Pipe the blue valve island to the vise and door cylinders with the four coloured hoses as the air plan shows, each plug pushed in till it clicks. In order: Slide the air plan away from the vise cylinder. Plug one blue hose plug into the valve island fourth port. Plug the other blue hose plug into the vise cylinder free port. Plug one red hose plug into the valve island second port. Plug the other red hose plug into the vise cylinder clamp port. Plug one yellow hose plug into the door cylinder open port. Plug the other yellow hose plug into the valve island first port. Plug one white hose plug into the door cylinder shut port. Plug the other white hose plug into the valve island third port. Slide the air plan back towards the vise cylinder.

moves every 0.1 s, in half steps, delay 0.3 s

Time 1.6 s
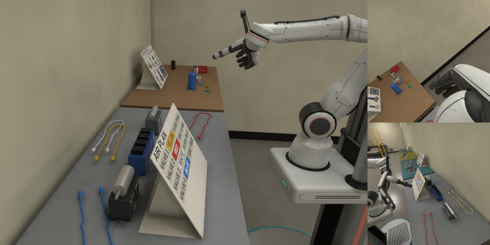C524 R553564578439551561575513565137t521485675i530648677m506649678r482650673l460647646e669526493

hold
Ri499500500m500497500
Ri497500500m500473498r500485502l500497502
Ri494500500m501438479r501441491l502469509
Ri493500499m502424446r502417458l509424494
Rm503446440r503431425l510415454
Rm502478458r502470435l506447436
Rr501494467l501487452
Rm500498491r501500492l500501479
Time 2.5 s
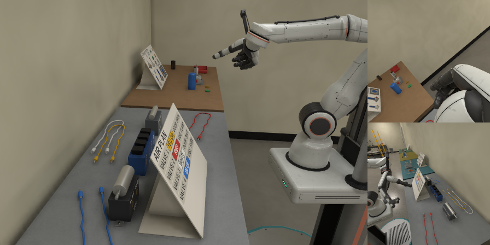C524 R553564578439550561575513565110t521484675i524647677m507584653r483587660l464607655e669526493

Rm500500493r501500497
Rl501500497 B501503500
Rl501501498 B505510500
B511520500
B516530500
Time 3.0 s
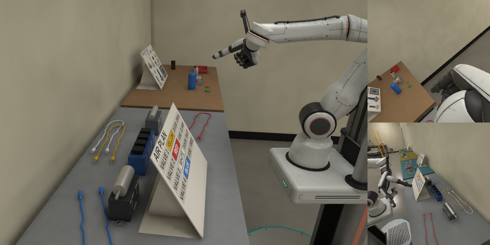C524 R553563578439550561575513565097t521484675i522643678m509561607r486557595l469555587e669526493

B521539500
B525547501
B527552501
B529555500
B530557500
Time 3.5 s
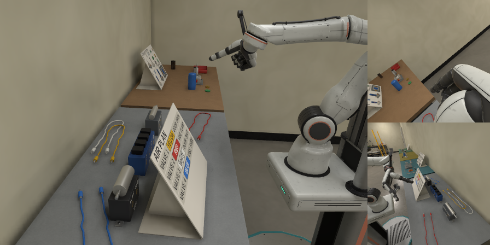C524 R547564565438551560575514565097t521484675i522643678m509562605r486557594l470556585e663526480

B530558500
B529556500
B528553501
B525547501
B521540500
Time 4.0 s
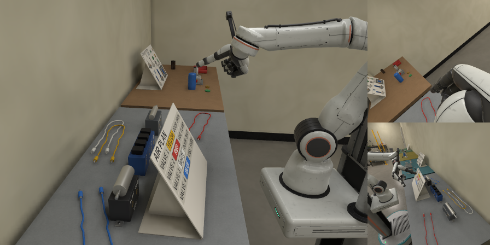C524 R531564531438550561575513565097t521484675i522643678m509562605r486557594l470556585e645526442

B516532500
B512523500
B507512500
hold
hold
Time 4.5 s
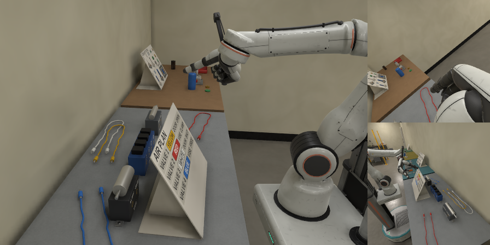C524 R521563509439550561575513565097t521484675i522643678m509562605r486557594l470556585e637526424

hold
hold
hold
hold
R476508494491502499500t500502501i499500500
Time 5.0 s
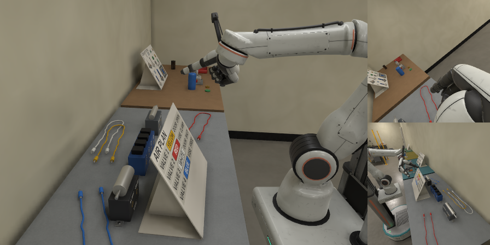C524 R519563506438550560575513565097t521484675i522643678m509562605r486557594l470556585e635526421

R451516484482504496500t500507501i500494500
R430526477475508494500t500511501i500490500
R420530474469508496500t500514501i500489500
R410534469466508495500i500490500
R407534468466508495500i500489500
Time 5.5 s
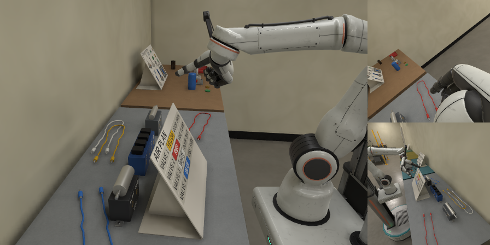C524 R513566503441557557577518562091t521488676i521638679m509562605r486557594l470556585e629523423

R407536466464508496500t500503498i500490499
R409538467464508496500t500508500i500490500
R409538467465508498500t500511500i500488495
R408540465465508498500t500511500i500488489
R411542467466508500500t500510500i500493491
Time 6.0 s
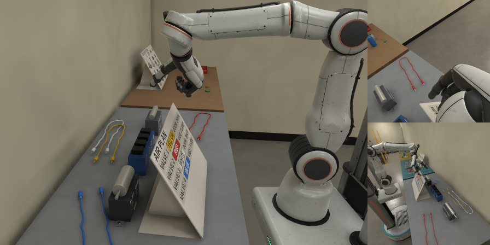C524 R489576494449575542583531545068t522502677i522621678m509562605r486557594l470556585e599517429

R414546468464508500500t500509499i500496491
R421550469464508500500t500510493i501496492
R428552471464506500500t500511485i501497493
R440558471464508500500t501510489i500498499l500500499
R454562472465508498500t501514500i502489496m500500497r500500497l500500497
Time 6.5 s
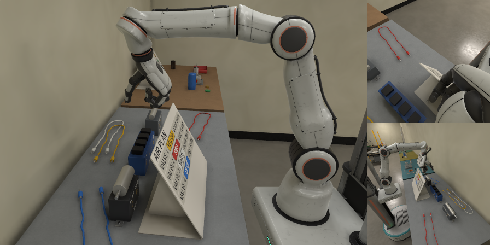C524 R464589483455587520588540524044t522519676i522605665m509562605r486557594l470556585e568522435

R467568474464508496500t500499501i500500499m500500501r499500500l500500499
R480570475464508496500t499499494i499502500m500500501l500500501
R496572478464510494500t499496491i499506500r500500502
R507570478465510492500i500502500
R514570480466508489500
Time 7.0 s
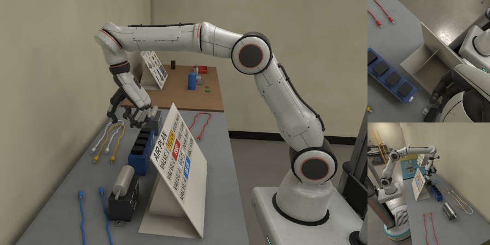C524 R450606474459591495591541502027t523532667i523599659m509562605r486557592l470556584e547534442

R518570479467508491500
R521568482471508491500
R523564487478506493500
R521556492488502496500
R518544496
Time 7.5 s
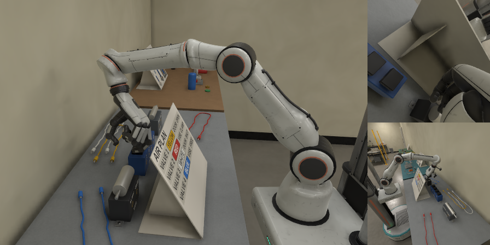C524 R453628466467589469594529481031t522530659i523603660m509562605r486557594l469556585e538543451

R512522498
hold
R503498501
hold
hold
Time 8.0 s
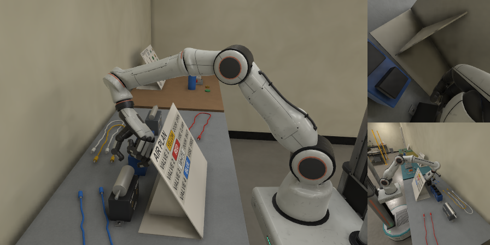C524 R456637465468588464594526478031t522530659i523603660m509562605r486557594l469556585e538544453

hold
R504496499
hold
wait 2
R507514495497492497500
R512530491495484493500
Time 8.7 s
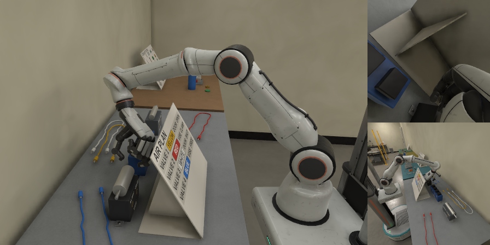C524 R457637465468588464594526479031t522530659i523603660m509562605r486557594l469556585e538544453

R516546490497480492500
R517552487497480492500
R518552485495482493500
R517548487495484493500
R514542491499490496500
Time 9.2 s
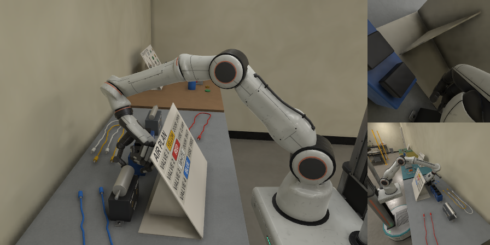C524 R460647462478588458598520491031t522530659i523603660m509562605r486557594l469556585e533549453

R509532495
R507520495
R504510499
hold
R502500499
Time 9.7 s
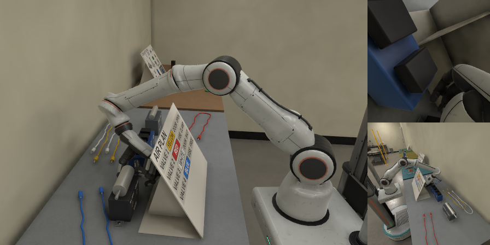C524 R463657460484588454598517498031t522530659i523603660m509562605r486557594l469556585e530552453

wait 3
R502500499
R502502499
R502504499
R503504501
R503504501
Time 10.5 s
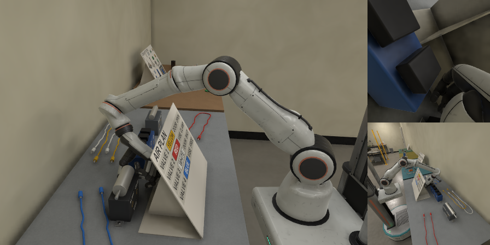C524 R463658460484588455598517498031t522530659i523603660m509562605r486557594l469556585e530553453

R502504499
R502504499
R502498499l501500500
hold
hold
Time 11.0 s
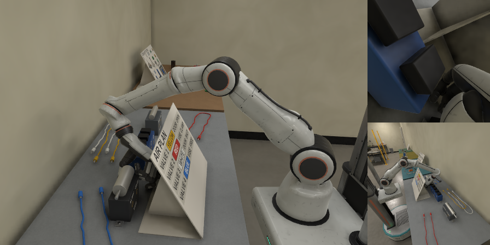C524 R463659460484588454598517498031t522530659i523603660m509562605r486557594l469556585e530553453

hold
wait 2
R508498499
R516498498
R525496497
R529496498
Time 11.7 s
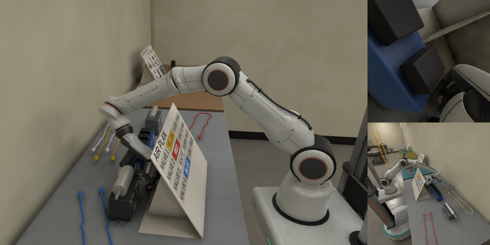C524 R463659460484588454598517498031t522530659i523603660m509562605r486557594l470556585e530553453

R529498498
R529498498
R529498498
R526500497
R518500498i500502501
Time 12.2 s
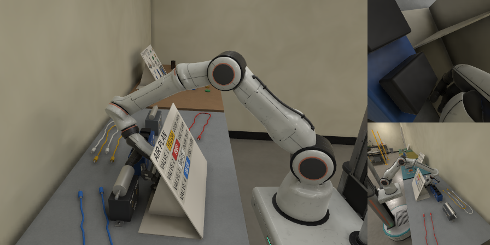C524 R470659459483588455598518498031t522530659i523602659m509562605r486557594l470556585e534547452

Ri499502501
hold
hold
R509496497507502491500
R517492494517506481500i499502501
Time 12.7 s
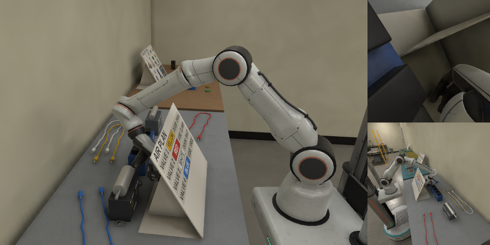C524 R474659459483588455598518498031t522530659i523602659m509562605r486557594l470556585e537545452

R519492493521506475500
R519496493522506473500i500499500
R514500493522508473500
R514502493521506475500i500499499
R509502497512504485500
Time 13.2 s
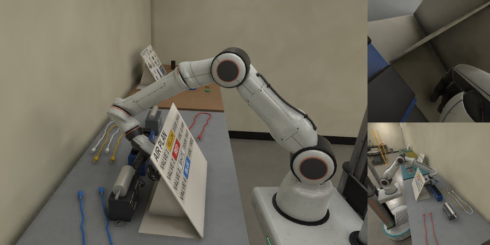C524 R477658458493593464600506496032t522530659i522604661m509562605r486557594l470556585e535546449

R506504498
R504502501499500498500
hold
hold
hold
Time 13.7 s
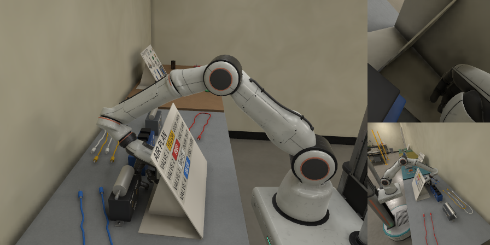C524 R481659458508597477599490491031t522530659i523603660m509562605r486557594l470556585e530551447

R502500499
R502502499
R502504499
R502504499
R502504499
R502504499
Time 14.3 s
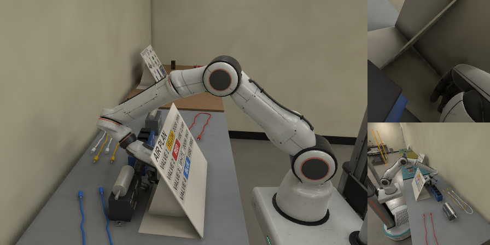C524 R481660458509597476599489491031t522530659i523603660m509562605r486557594l470556585e529551447

R503504501
R503506501t501499500
R502498499
hold
hold
hold
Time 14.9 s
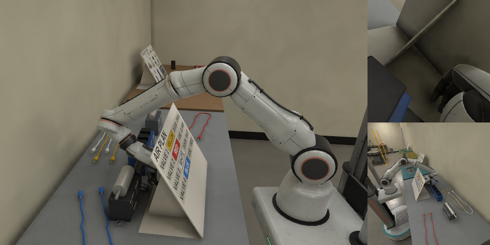C524 R481661458508597476599489491031t522531658i523603660m509562605r486557594l470556585e529552447

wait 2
R511498500
R519500499
R525500497
R526498497
R526498497
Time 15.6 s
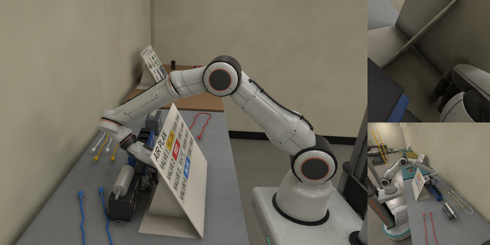C524 R482661458508597476599489491032t523530658i523603660m509562605r486557594l470556585e530550447

R529500498t500501500
R532500499
R529498498
R518498498
hold
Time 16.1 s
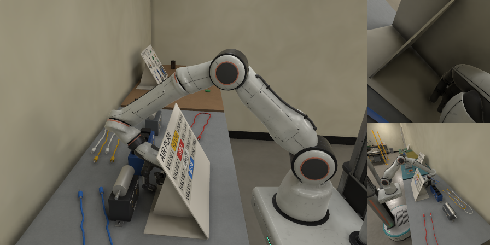C524 R490661457508597477599490491032t522529658i523603660m509562605r486557594l470556585e534545446

hold
R511500500t500501500
R523500498t500501500
R532498499
R538498499
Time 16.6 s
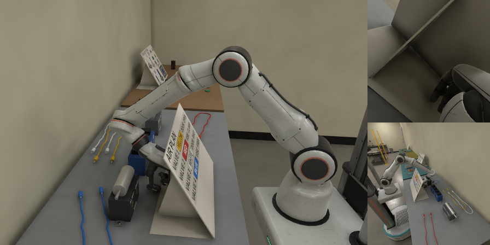C524 R492661457509597476599489491032t522529658i523603660m509562605r486557594l470556585e536544446

R540498500
R542498499t501502500
R540498500
R538498499
R533498498t500501500
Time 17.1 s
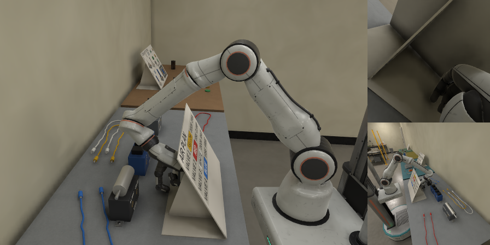C524 R501661456508597476599490491032t522529658i523603660m509562605r486557594l470556585e540540446

R530498500
R519500499
R506500500i501498497
R492498501t500504499i500496499m500500499r500500499l500500499
R481496501t501509497i501491498m500500496r500500496l500500496
